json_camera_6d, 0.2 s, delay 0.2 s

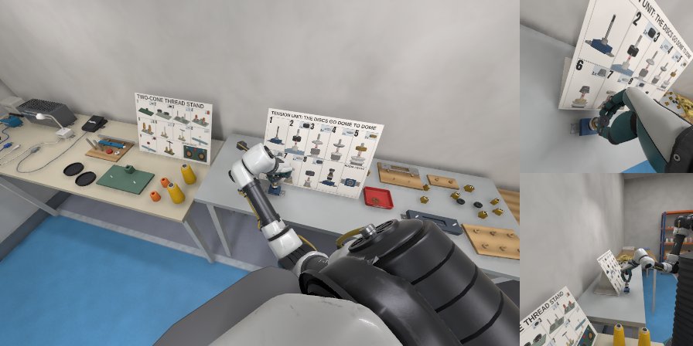R 61 19 761, 0 64 77, 71 -54 45, 17, tips 16 31 125, 24 61 125, 6 63 125, -10 43 56, -22 42 51. Base. Head -32 50. Camera 688, 0 -64 -77
{"arm": {"position": [0.061, 0.019, 0.761], "rotation": [-0.706, -0.546, 0.451, 0.708, -0.542, 0.453], "gripper": 0.017, "thumb": [0.016, 0.031, 0.125], "index": [0.024, 0.061, 0.125], "middle": [0.006, 0.063, 0.125], "ring": [-0.010, 0.043, 0.056], "little": [-0.022, 0.042, 0.051]}, "base": [0.000, 0.000, 0.000], "head": [-0.560, 0.873]}

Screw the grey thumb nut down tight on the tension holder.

{"arm": {"position": [0.061, 0.019, 0.762], "rotation": [-0.471, -0.677, 0.566, 0.882, -0.364, 0.298], "gripper": 0.001, "thumb": [0.018, 0.052, 0.117], "index": [0.022, 0.049, 0.121], "middle": [0.006, 0.052, 0.121], "ring": [-0.010, 0.044, 0.056], "little": [-0.021, 0.042, 0.051]}, "base": [0.000, 0.000, 0.000], "head": [-0.559, 0.873]}
